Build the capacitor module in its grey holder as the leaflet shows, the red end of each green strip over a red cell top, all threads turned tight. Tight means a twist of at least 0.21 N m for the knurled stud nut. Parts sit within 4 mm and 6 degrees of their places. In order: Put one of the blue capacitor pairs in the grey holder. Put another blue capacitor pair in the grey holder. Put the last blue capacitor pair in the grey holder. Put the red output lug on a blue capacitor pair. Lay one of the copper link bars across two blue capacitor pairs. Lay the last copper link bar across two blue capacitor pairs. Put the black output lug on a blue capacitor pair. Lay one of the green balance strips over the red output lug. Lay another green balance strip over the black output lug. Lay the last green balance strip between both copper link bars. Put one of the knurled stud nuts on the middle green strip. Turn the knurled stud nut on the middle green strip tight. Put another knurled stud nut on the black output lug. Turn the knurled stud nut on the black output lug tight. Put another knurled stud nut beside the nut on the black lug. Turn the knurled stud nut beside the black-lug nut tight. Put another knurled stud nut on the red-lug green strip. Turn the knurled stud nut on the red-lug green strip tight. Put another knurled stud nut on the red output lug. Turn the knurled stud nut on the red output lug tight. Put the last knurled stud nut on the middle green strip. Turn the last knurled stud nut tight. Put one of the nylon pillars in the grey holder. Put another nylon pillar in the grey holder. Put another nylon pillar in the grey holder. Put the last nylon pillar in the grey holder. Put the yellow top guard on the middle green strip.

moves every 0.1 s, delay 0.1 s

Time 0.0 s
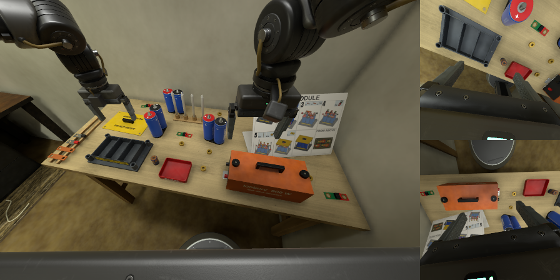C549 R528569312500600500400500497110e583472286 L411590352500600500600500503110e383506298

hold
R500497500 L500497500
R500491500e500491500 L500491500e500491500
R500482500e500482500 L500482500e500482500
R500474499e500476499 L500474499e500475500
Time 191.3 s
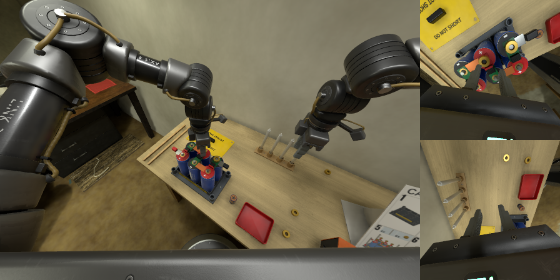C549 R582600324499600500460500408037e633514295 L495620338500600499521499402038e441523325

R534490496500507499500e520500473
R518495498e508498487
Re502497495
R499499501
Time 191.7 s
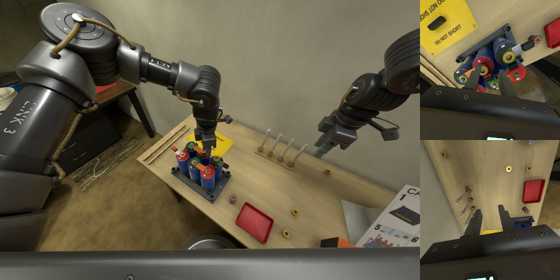C549 R591598323500600500454500411037e638514287 L496620338499600500521500402038e443523325

hold
hold
hold
B499500499
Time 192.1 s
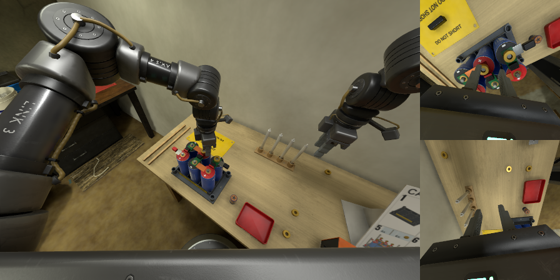C549 R591597323500600500454500411037e638514287 L496620338500600500521500402038e443523325

B495500492
B488500478
R501499497500501500500 L501499498 B479501460
R503499495 L503498496 B470501445
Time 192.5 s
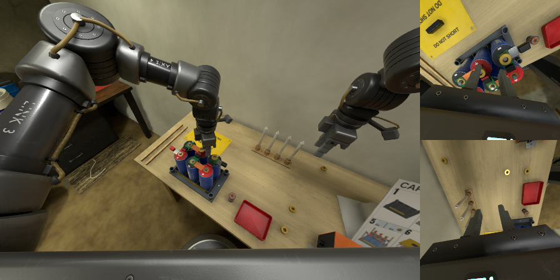C549 R591597323501600499454500411037e639514286 L497620338500600499521499402038e444523323

R504499494 L504497495501501500500 B464502436
B460503429
R499499498 B459503425
L499500499 B461503430
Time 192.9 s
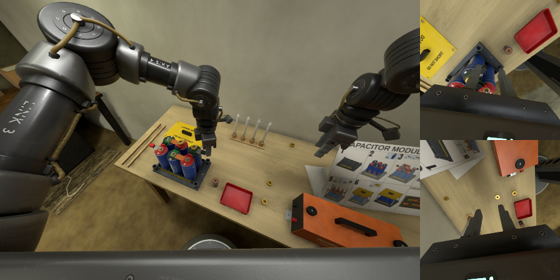C549 R591597323500600500454500411037e638514287 L497620338500600500520500402038e442523325

B464502437
B469502445
B476501458
R498500502 L498501502 B485501473
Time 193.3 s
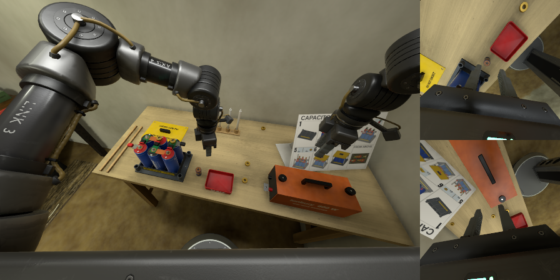C549 R591597323500600500454500411037e638514288 L497620338500600501520501402038e443523325

L497501503 B494500489
R496500505 L496502504 B499500488
B501500474
R500500501 B500500455
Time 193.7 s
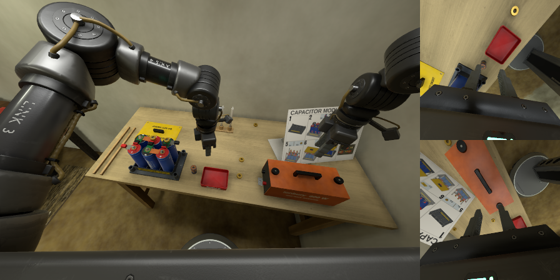C549 R591597323501600500454500411037e639514287 L497620338500600500520500402038e444523324

R505500497 L504498497 B500500441
B500500432
R503500497 L503499498 B500500429
B500500433
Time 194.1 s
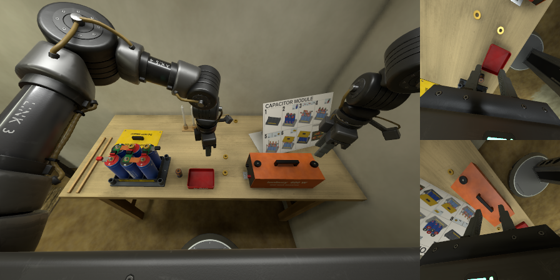C549 R591597323500600500454500411037e637514288 L496620338500600500520500402038e442523325

B500500442
B500500455
R498500500 B500500470
L499499500
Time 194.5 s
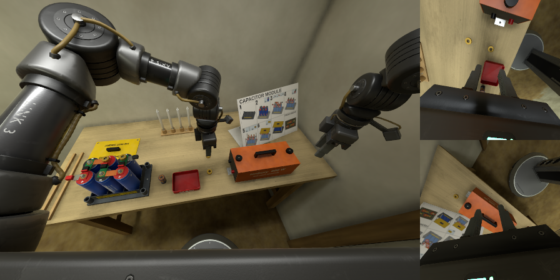C549 R591597323500600500453500411037e638514287 L497620338500600500520500402038e443523325

R498500502 L497500500
R497499502
hold
hold
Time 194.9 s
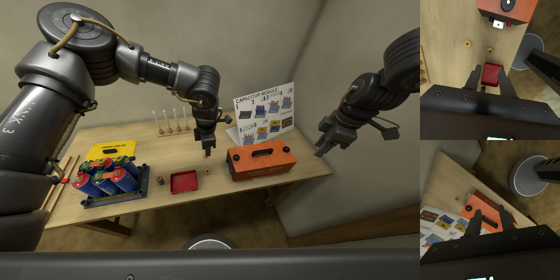C549 R591597323500600500454500411037e639514287 L496620338500600500520500402038e443523324

hold
hold
hold
hold
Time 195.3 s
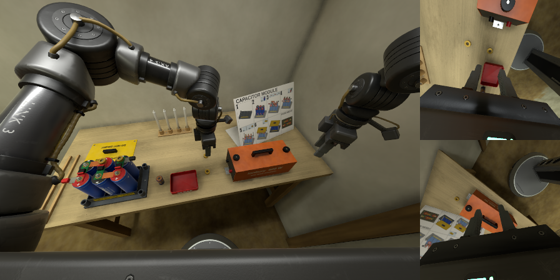C549 R591597323500600500454500411037e638514288 L496620338500600500520500402038e442523325

L499512500
L500526500
L500543500
L499552501
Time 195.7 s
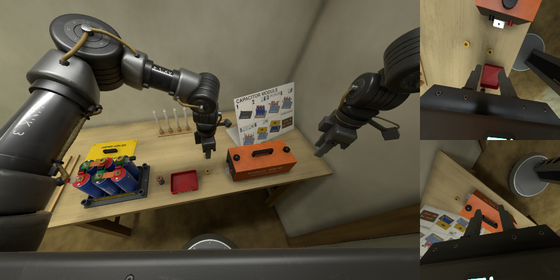C549 R591597323500600500454500411037e638514288 L496629338500600500520500402038e444530327

L499557500e507542507
L499556500e507540505
L499544500e508532502
L500531500e505523501
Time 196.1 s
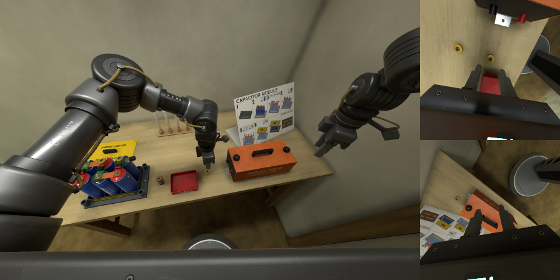C549 R591597323500600500454500411037e638514287 L496651338500600500520500402038e447546328

L500516500e503512500
L500506500
hold
L500500500
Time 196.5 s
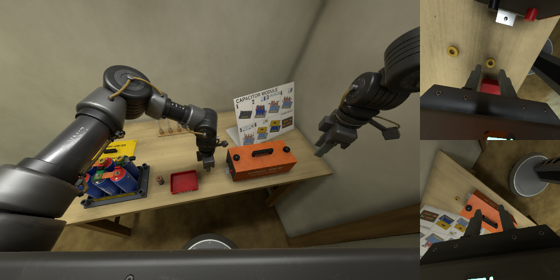C549 R591597323500600500454500411037e638514288 L496655338500600500520500402038e448549329

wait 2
L500510499
L500520498
L499526498499499500500
L499524499
